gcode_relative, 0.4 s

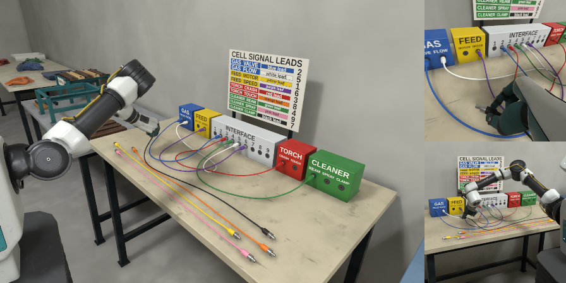R 464 -603 80, 43 -27 -86, -55 -84 -1, 1, tips 17 37 124, 16 61 125, 6 45 63, -10 43 56, -22 41 51. Base. Camera -681 -204 587, 77 -49 -42, -53 -85 1

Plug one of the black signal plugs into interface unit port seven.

G91 G1 X-64.7 Y-43.1 Z9.9 A0.1 B0.0 C-24.4 S0.3
M100 (thumb) 0.0 1.1 -1.0
M100 (index) 0.5 -1.5 -1.0
